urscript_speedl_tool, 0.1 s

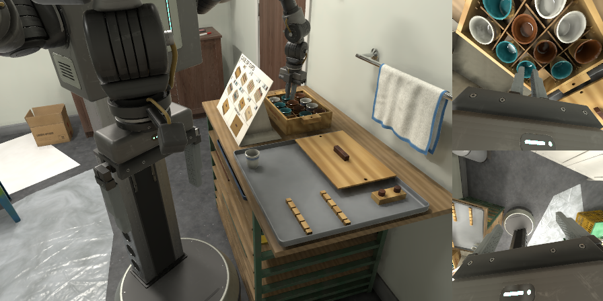R -108 287 347, 0 100 0, -70 0 -72, 110. L 245 585 1366, -8 100 4, 70 8 -71, 15. Base. Camera 718, -3 53 85, 100 7 0

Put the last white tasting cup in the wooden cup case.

speedl(in_tool([0.000, 0.000, 0.000, 0.00, 0.00, 0.00]), a=5) # right
rq_move(0) # right
speedl(in_tool([-0.084, 0.183, -0.020, 0.00, 0.00, 0.46]), a=5) # left
rq_move(221) # left
set_base([0.000, 0.000, 0.00])
